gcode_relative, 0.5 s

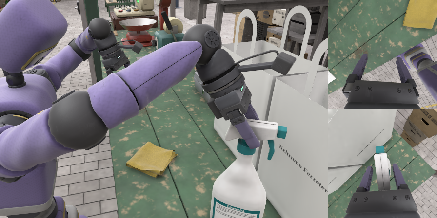R 505 -296 247, 46 -35 -82, -60 -80 0, 46. L 325 166 177, 32 -9 -94, -65 -74 -15, 68. Camera 266 -626 509, 20 85 -49, 97 -24 -2

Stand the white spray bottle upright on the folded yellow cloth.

T1 G91 G1 X0.2 Y0.0 Z-1.9 A-0.1 B0.1 C0.0 S6.3
